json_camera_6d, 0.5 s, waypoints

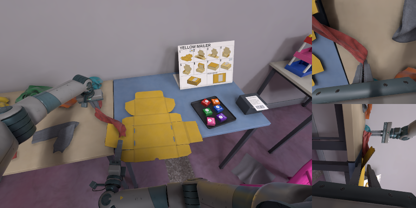R -184 208 777, -2 -68 73, 12 -73 -68, 22. L -368 26 946, -6 48 87, -97 18 -16, 3. Base. Camera 1514, 0 -69 -73
{"right": {"position": [-0.184, 0.208, 0.777], "rotation": [-0.992, -0.078, -0.095, 0.122, -0.726, -0.677], "gripper": 0.022}, "left": {"position": [-0.368, 0.026, 0.946], "rotation": [0.232, 0.858, -0.457, -0.971, 0.177, -0.161], "gripper": 0.003}, "base": [0.000, 0.000, 0.000]}

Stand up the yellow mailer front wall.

{"right": {"position": [-0.184, 0.208, 0.777], "rotation": [-0.992, -0.081, -0.099, 0.127, -0.726, -0.676], "gripper": 0.022}, "left": {"position": [-0.368, 0.026, 0.947], "rotation": [0.233, 0.859, -0.456, -0.971, 0.179, -0.159], "gripper": 0.045}, "base": [0.000, 0.000, 0.000]}
